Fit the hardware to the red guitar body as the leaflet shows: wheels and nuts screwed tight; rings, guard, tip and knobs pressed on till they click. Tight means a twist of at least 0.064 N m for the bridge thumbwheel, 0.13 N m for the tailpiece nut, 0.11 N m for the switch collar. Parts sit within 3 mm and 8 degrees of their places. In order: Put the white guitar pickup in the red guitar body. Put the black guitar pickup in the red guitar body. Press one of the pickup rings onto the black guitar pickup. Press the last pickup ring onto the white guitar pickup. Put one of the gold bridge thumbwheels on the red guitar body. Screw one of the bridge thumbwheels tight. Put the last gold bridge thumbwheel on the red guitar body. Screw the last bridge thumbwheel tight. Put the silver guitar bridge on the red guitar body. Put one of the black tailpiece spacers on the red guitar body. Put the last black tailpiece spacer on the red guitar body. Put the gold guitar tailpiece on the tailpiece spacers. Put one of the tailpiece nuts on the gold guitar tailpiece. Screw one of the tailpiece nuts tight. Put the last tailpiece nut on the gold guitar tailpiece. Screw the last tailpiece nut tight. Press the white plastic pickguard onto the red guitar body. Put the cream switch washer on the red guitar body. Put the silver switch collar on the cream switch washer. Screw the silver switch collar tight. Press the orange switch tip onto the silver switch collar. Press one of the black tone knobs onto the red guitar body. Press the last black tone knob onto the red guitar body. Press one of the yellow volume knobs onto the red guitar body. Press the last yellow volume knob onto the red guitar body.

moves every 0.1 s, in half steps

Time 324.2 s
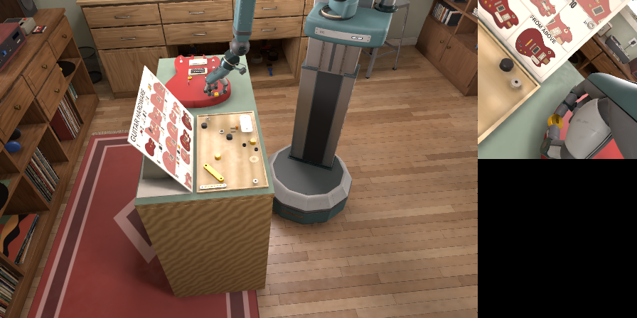C547 R473705540500600500401500483007t518531606i518562608m507544564e523567553

R463490613501524501500
R463490613501524501500
R463490613500524500500
R463492613500524500500
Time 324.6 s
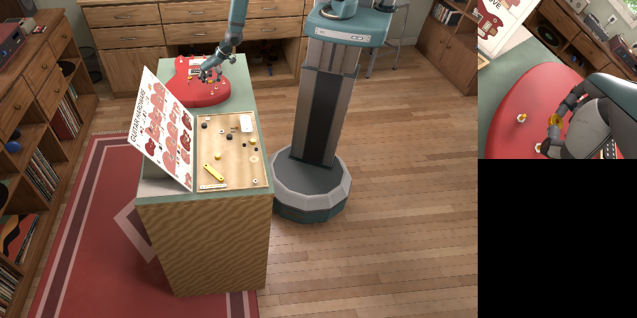C547 R466703562500600500400500500007t518531606i518562608m507544564e522567566

R466498610500522500500
R469504602500520500500
R478514577500514500500
R486520550501508501500
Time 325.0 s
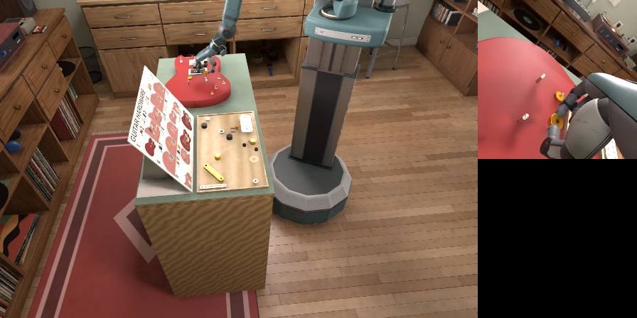C547 R460704582500600499401500515007t518531606i518562608m507544564e521569577

R494516524
hold
R500500503500500500500
hold
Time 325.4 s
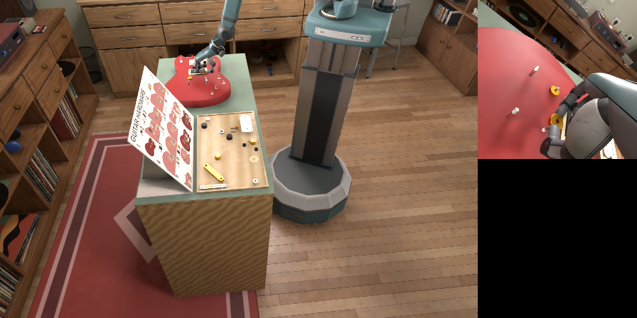C547 R459706585500600500401500516007t518531606i518562608m507544564e520572578

hold
hold
R503506500
R504510501
R503514500
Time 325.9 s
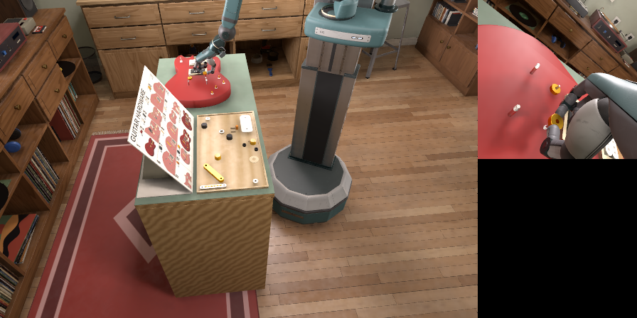C547 R459707585500600500401500516007t518531606i518562608m507544564e520572579

R503514500
hold
R500502500
hold
hold
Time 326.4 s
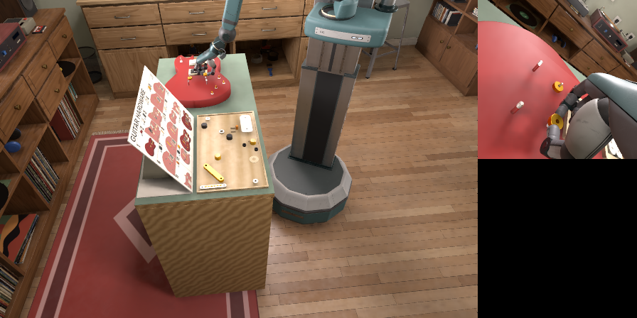C547 R459709585500600500401500516007t518531606i518562608m507544564e519574579

R500510500499500499500
R500520500
R500518500
R500506500500500500500
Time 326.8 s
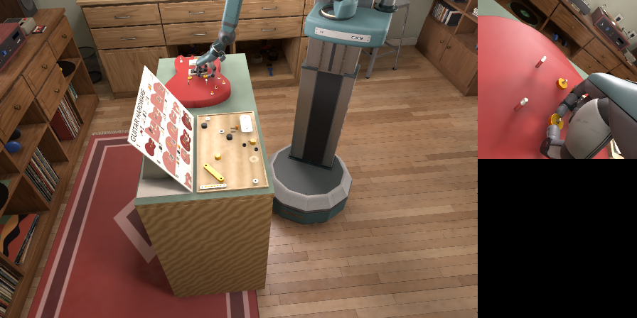C547 R459712585501600500401501516007t518531606i518562608m507544564e518576579

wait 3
Rt500501500i500499500
Rt500499500i500501500
Rt500496500i500503500
Ri500503500
hold
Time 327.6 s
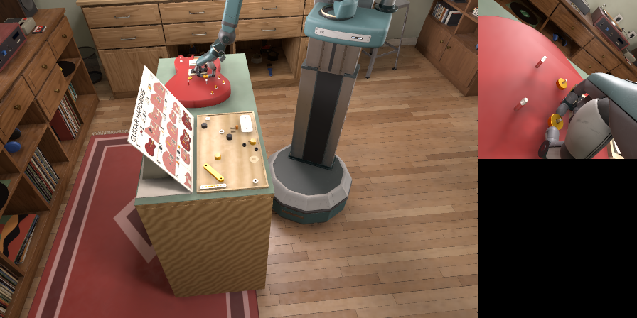C547 R459712585501600500401501516012t518528606i518565608m507544564e518576579

Rt499500500m500499504
Rm500500506
Rm500499507
Ri499501500m500500506
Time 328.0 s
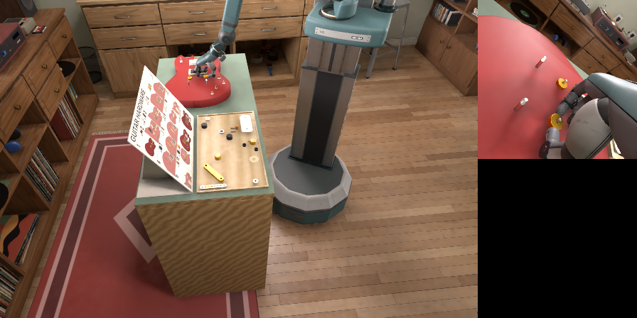C547 R459712585501600500401501516012t517528606i518565608m507544570e518576579

hold
R501500501
R502502507503496500500
R503502514506494500500m500500501
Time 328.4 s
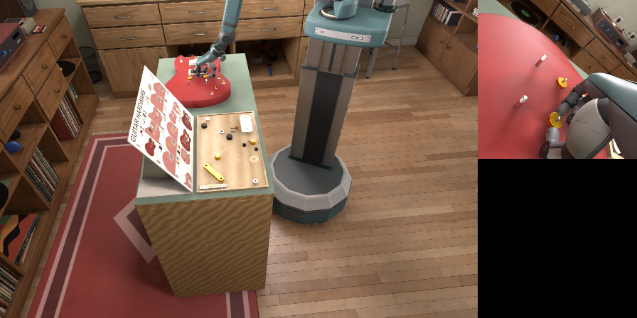C547 R460712586501600501401501515012t517528606i517566608m507544573e518577579

R502502515508492500500
R502502513507494501500
R502500507504496501500
R502500504
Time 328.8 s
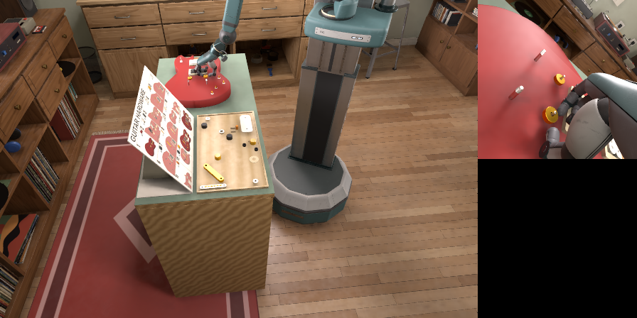C547 R460712588500600505401499511012t517528606i517566608m507543574e519577580

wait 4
R501500499
hold
hold
hold
R487500502
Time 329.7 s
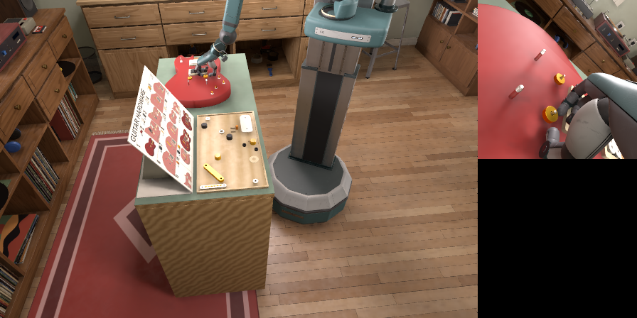C547 R460712588500600505401500511012t517528606i517566608m507543574e519577580

R475500501
R485500489500496500500
R505500474501494499500
R499498466500494500500t502500500
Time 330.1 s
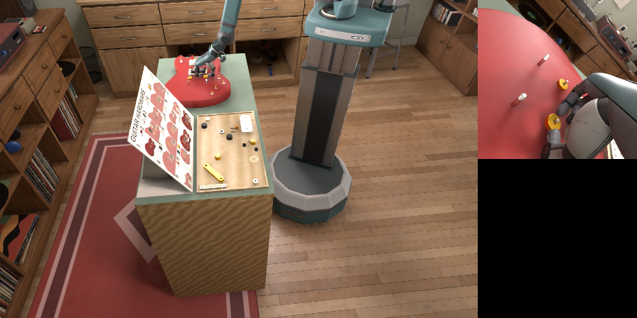C547 R458712586501600505400500509012t515528607i517566608m507544574e518577579

R489498468500494500500
R510498477t503501499
R538500491t501502499
R532500510500504500500
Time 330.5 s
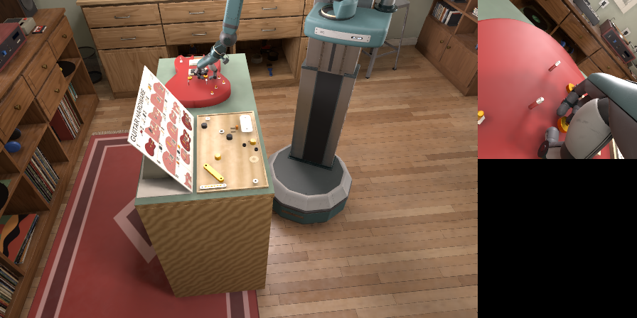C547 R462712582500600505400500506012t518528606i517566608m507544574e518576577

R507500525500506500500t499500500
R503502535500508500500i500498499
R513500536500508500500
R490500526i501496498
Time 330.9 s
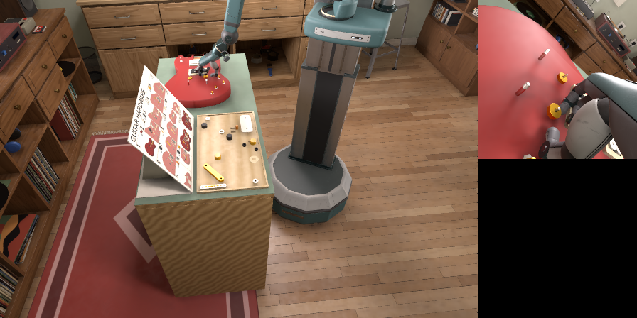C547 R462712588500600505401500511013t517528606i517568608m507544574e519576580

R461500510i501495498
R467500489500496500500i500498500
R495500473500494500500i500500501
R500498467500494500500
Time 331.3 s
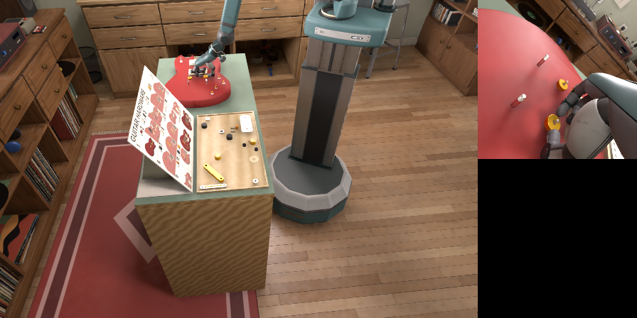C547 R458712585500600505400500509012t515527607i518565608m507544574e518577579

R492498468500494500500t503501500i500501500
R510500477
R538500491t502502499
R532500510500502500500t500501499
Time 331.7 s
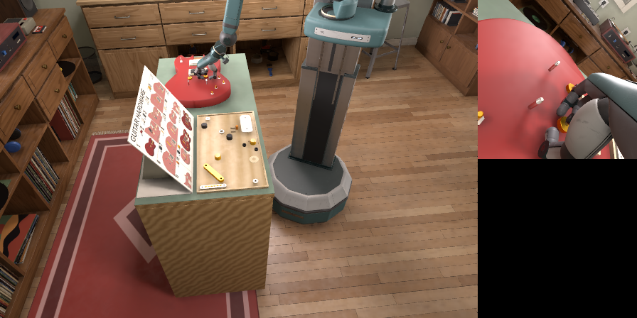C547 R462712581500600505400500506012t518528606i518567608m507544574e518576577

R507500525500506500500
R503502535500508500500t499500500
R511502538500508500500
R491500527i500496499
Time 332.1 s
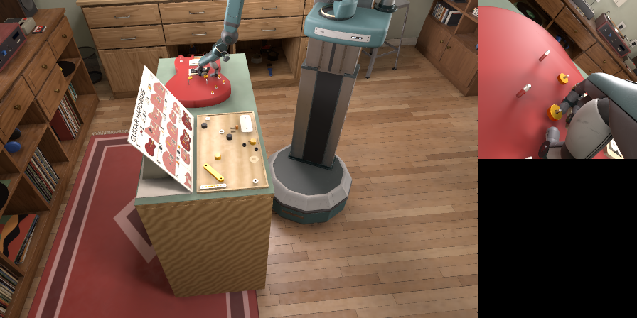C547 R462712588500600505401500511013t517528606i517568608m507544574e519576580

R462498511i500495499
R467498489500498500500i500498499
R495500473500494500500i500501500
R499500466500492500500i500501500
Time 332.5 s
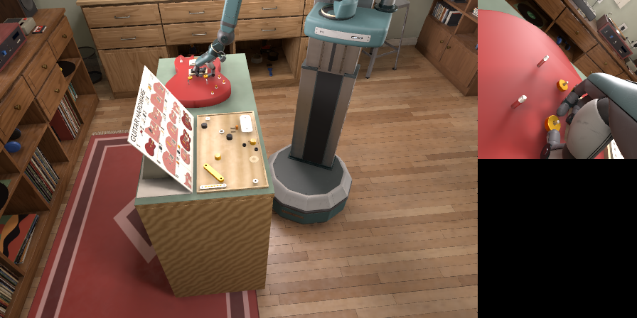C547 R458712586501600505400500509013t515527607i518565607m507544574e518577579

R489500468500494500500t503502499
R509500478t503502499
R538500491
R533500511500502500500t500501500
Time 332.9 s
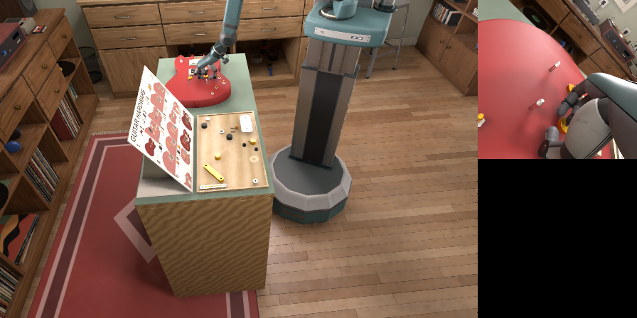C547 R461712581500600505400500506011t518528606i518566607m507544574e518576577

R507500525500504500500t499500500
R503502535500508500500
R513500539499508499500
R504500525
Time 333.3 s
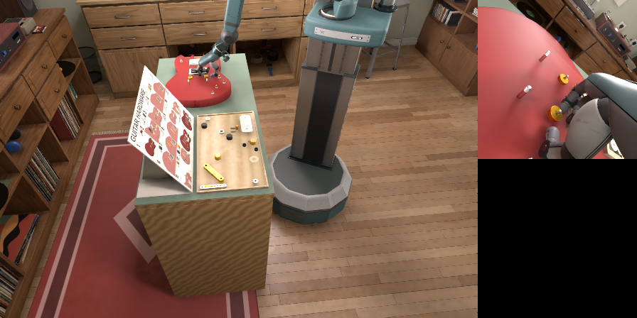C547 R462712587501600505401500510013t518529606i517569608m507544574e519576580

R486500509i500496499
R482500499i500497499
Ri500499500
hold
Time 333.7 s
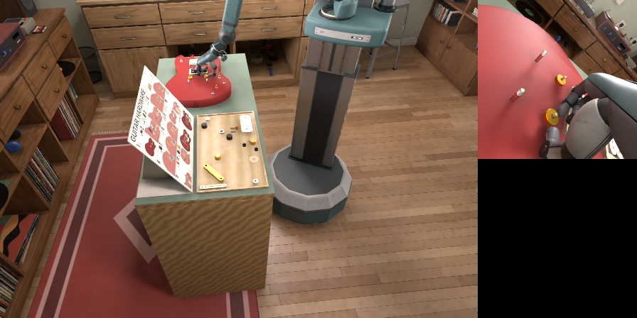C547 R460712588501600505401501511011t517528606i517565607m507544574e519577580

Ri500501500
R497500500
R486500503
R478500507
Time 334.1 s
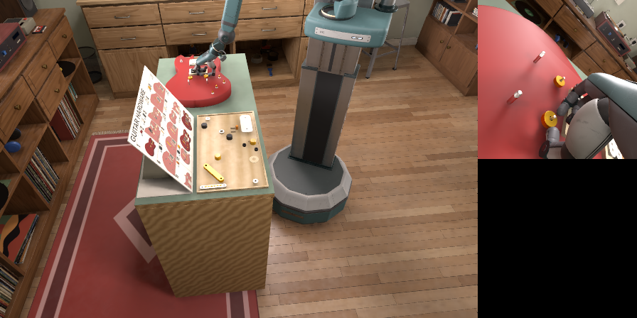C547 R458712589501600505401501511012t517528607i518566607m507544574e518577581

R490500493500498500500
R502500477501496501500
R496500466500494500500
R489500468500494500500t504501499
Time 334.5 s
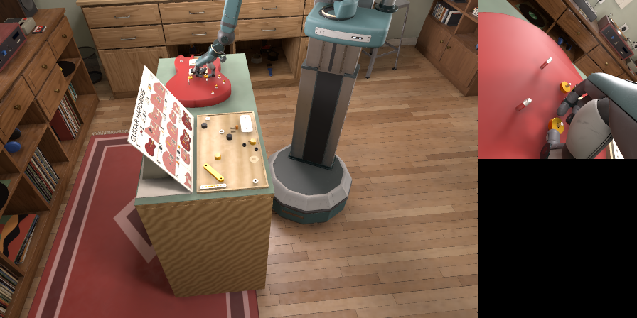C547 R458712584501600505400501508013t516527608i518566607m507544574e518577579

R509500478
R538500491
R532500510500502500500
R507500525500506500500t499500500
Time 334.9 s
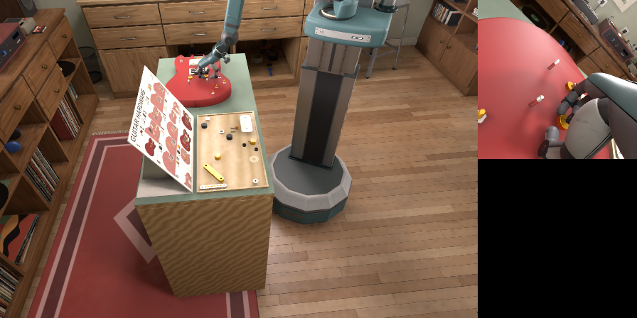C547 R462712583500600506400500507013t518528606i518568608m507544574e518576577

R503502535500508500500
R510500536500508500500i500497499
R490498526i500496499
R464500510
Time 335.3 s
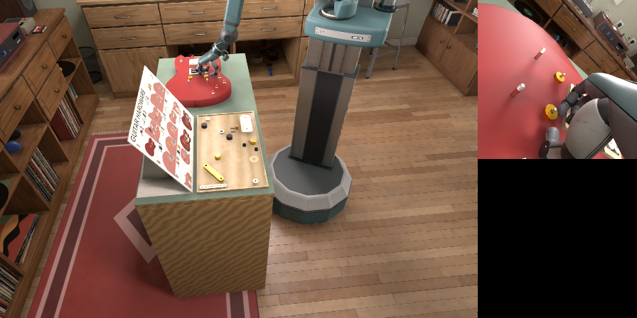C547 R460712589500600505401500512012t517528606i517566607m507544574e519576581

R470500488500496500500i500499500
R495500473500494500500
R496498466500494500500
R489500468500494500500t503502499i500501500
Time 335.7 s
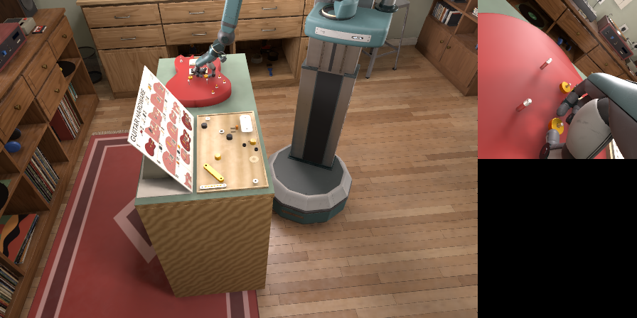C547 R458712584501600505400500508013t517526607i518565607m507544574e518577579

R508500477
R536500490
R532498510500502500500
R507498525500506500500
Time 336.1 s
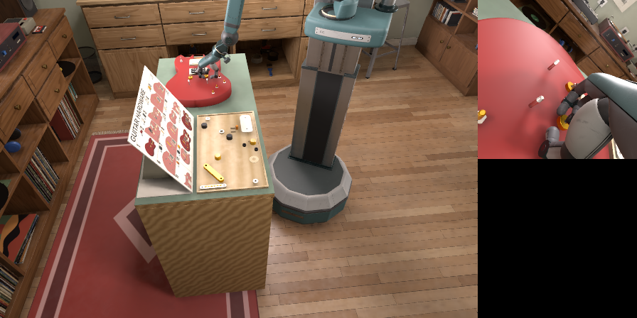C547 R462712583500600506400500507012t518529606i518568608m507544574e518576577

R503502535500508500500
R510502536500508500500i500497500
R490500526t500499500
R464500510i500496499
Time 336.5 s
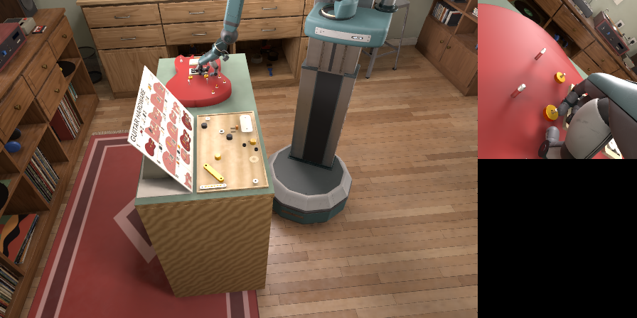C547 R460712589500600505401500512011t518528606i518566608m507544574e519576581

R470500488500496500500i500499499
R495500473500494500500
R494498465500494500500t502502500
R486500468500494500500t503502499
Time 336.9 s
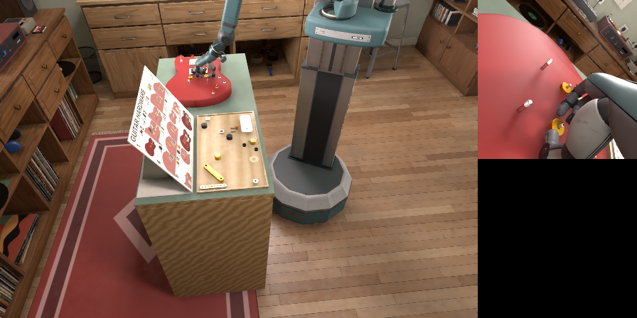C547 R458712584501600505400500508013t517526608i518565607m507544574e518577579

R509500478t502503499i500501501
R539500493t501503498
R532498510500502500500t500501499
R505498524500506500500
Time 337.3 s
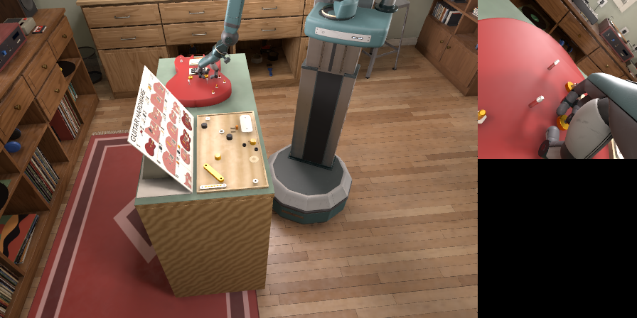C547 R462712583500600506400500507012t518529606i518568609m507544574e518576577

R501502534500508500500t499499500
R510502536500508500500i499497499
R491500524i500497499
R465500508500500500500i500496498
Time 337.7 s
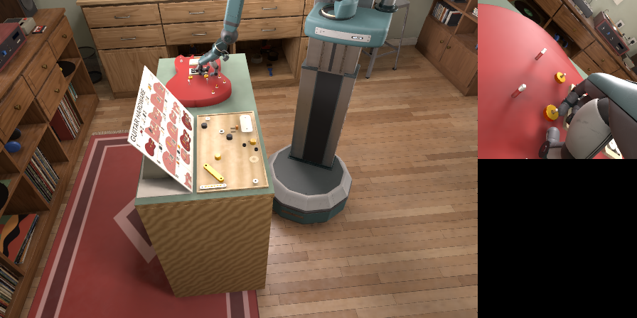C547 R460712589500600505401500512012t517528606i517566608m507544574e519576581

R470500488500496500500i500499499
R495500476500496500500
R496498469500494500500t503501500i500501501
R489500471500494500500
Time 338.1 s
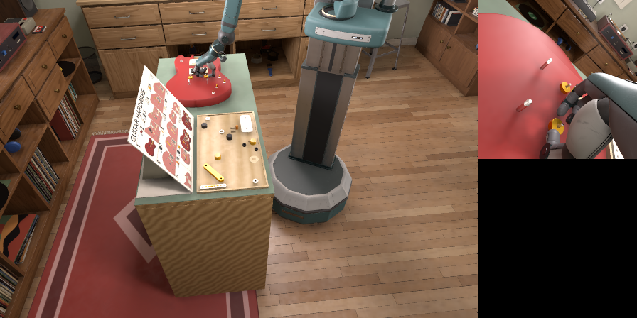C547 R458712584501600505400500508013t516526607i518566608m507544574e518577579

R508500480t503502499
R534500493
R529500510500502500500
R507500522500504500500t499500500
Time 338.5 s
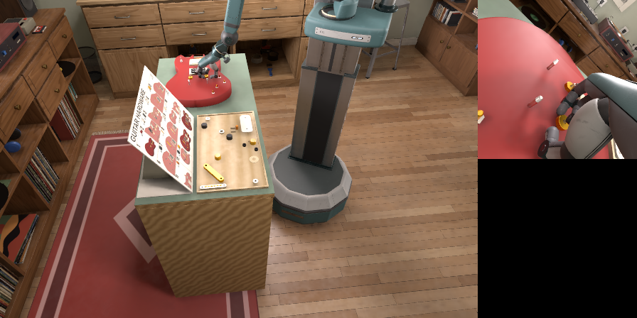C547 R462712584500600506400500508013t518528606i518568609m507544574e518576578

R503502530500506500500
R508502532499508499500i500497499
R490500523
R466498510i500496498
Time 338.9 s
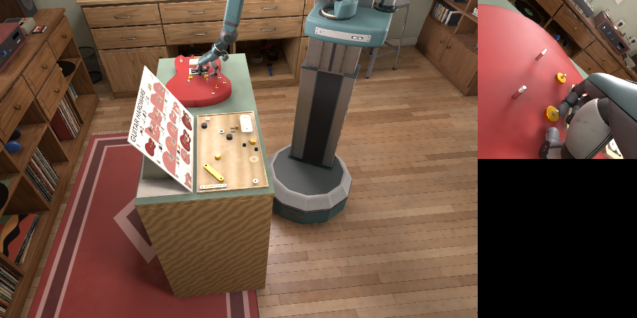C547 R460712589501600505401500512012t517528606i518566608m507544574e519576581

R473500491501496501500i500499499
R495500476501494501500
R496500469500494500500i500501501
R489500471500494500500t504502499
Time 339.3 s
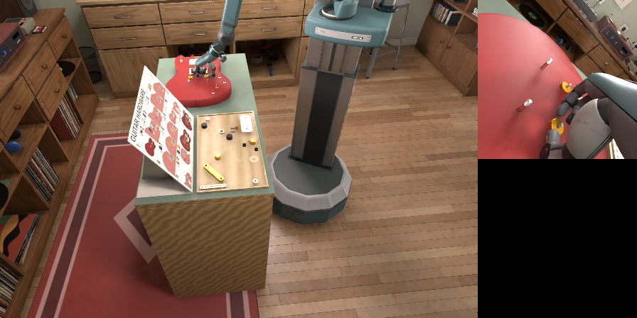C547 R459712585501600505400500509013t515526607i518565607m507544574e518577579

R508500480
R532500492500500500500t502503498
R529500510500504500500t500501500
R504500522500506500500t499500500
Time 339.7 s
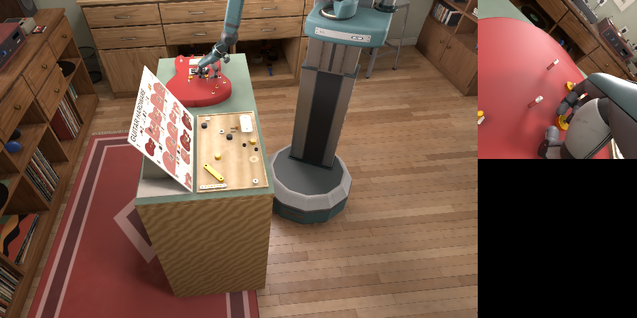C547 R462712584500600505400500508012t519529606i518568609m507544574e518576578

R490502532500506500500
R490500534500506500500i500498499
R497498524500504500500i500498499
R500500508i500499499
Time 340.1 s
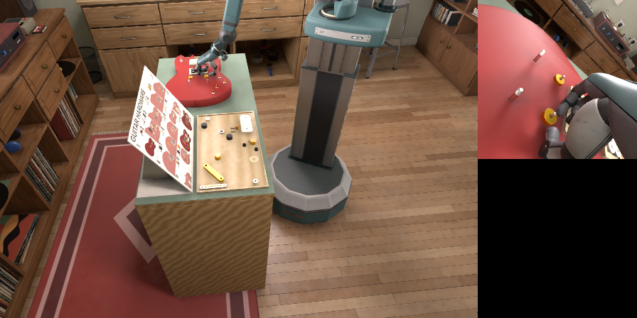C547 R460712589501600505401500512011t518528606i518565608m507544574e519577581

hold
R499500499
Ri500501500
hold
